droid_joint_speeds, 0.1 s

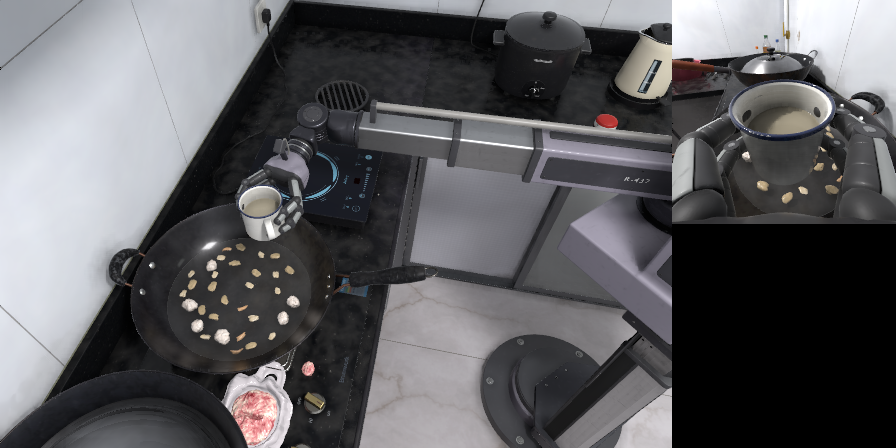R joints -46 137 177 76 -77 4, 479 770 240, -52 82 -24, 85 53 0, 70, tips 18 -44 146, 18 42 147, -18 44 146, -18 -45 146. Torso joints 778. Camera -148 974 974, 55 -33 -77, -53 -85 -2

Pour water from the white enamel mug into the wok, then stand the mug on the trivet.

[-0.14, 0.012, 0.011, -0.01, 0.00, 0.01, 0.56, 0.000, 0.000, 0.000, 0.000, 0.000, 0.000, 0.000, 0.000, 0.000, 0.000, 0.000, 0.000, 0.000]
